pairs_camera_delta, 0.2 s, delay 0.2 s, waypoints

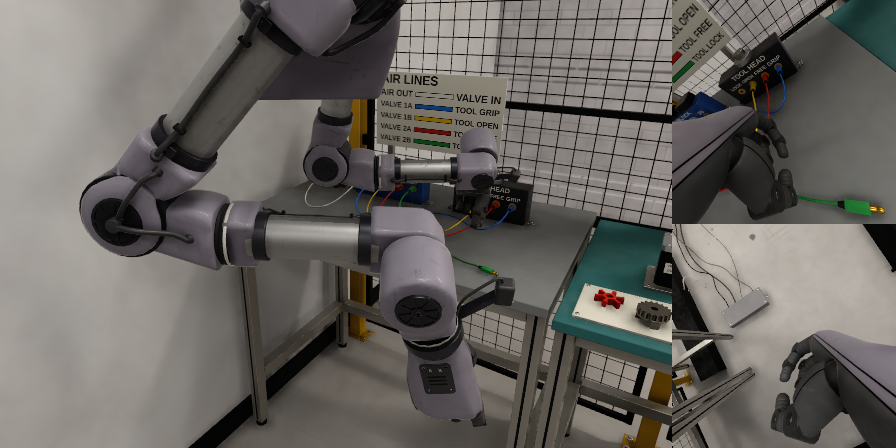R 169 199 641, 34 20 92, 8 97 -24, 5, tips 15 32 109, 22 61 109, 5 43 74, -11 40 66, -27 37 60. L 332 10 1185, -7 96 26, -33 22 -92, 5, tips 16 -32 108, 22 -61 109, 5 -43 74, -11 -40 66, -27 -38 59. Base. Camera 559, -2 -92 -39

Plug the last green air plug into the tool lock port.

R: position x=+0 y=+0 z=+0 rotation rx=-0.1 ry=+0.4 rz=+0.2 grip=-1 thumb thumb_x=+1 thumb_y=+0 thumb_z=+0 index index_x=+0 index_y=+0 index_z=+0 middle middle_x=+0 middle_y=+0 middle_z=-1 ring ring_x=+0 ring_y=+1 ring_z=+0 little little_x=+0 little_y=+0 little_z=+0 | L: position x=-2 y=+17 z=-30 rotation rx=+6.0 ry=+15.2 rz=+0.9 grip=+1 thumb thumb_x=+0 thumb_y=+1 thumb_z=+0 index index_x=+1 index_y=-1 index_z=+0 middle middle_x=+0 middle_y=+0 middle_z=+0 ring ring_x=+0 ring_y=+0 ring_z=+0 little little_x=+0 little_y=+0 little_z=+0 | base forward=+0 left=+0 turn_left=+0.0
